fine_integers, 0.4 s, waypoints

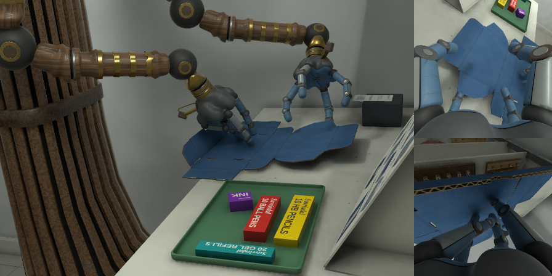R 446 107 828, 40 38 -83, 60 58 55, 0, tips 0 28 161, 32 5 190, -1 36 190, -31 4 189. L 650 189 888, 8 -77 -64, -32 -63 71, 151, tips 0 85 179, 84 0 179, 0 -85 179, -85 0 179. Base. Camera 836 -1154 1254, -35 89 -30, 94 34 -9
44569,10709,82781,10966,25841,7800,0,0,2755,16079,3173,521,18970,-116,3560,19020,-3086,444,18916,65037,18900,88793,22522,-3261,2669,15059,0,8486,17897,8442,6,17879,-22,-8533,17880,-8529,-8,17898,0,0,0

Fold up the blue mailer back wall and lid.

44420,10645,81455,11025,25837,7828,0,0,2903,15932,3213,449,18956,-111,3243,18972,-3291,254,18989,64959,18907,88873,22524,-3267,2676,14960,0,8495,17893,8482,6,17876,7,-8479,17882,-8539,24,17907,14,-5,-1
